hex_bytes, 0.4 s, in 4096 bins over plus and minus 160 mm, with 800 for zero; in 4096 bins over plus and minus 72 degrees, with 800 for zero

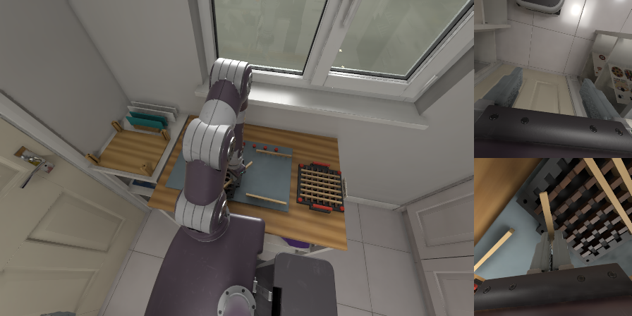R -12 768 379, 1 100 0, -70 1 71, 8. L -463 642 -147, 0 100 0, -18 0 -98, 94. Base. Head -80 58. Camera 847, 0 85 53, 100 0 0

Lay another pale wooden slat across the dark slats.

9BDAE386C8037FE505FFF7FA7FF802800800800000800800800800800
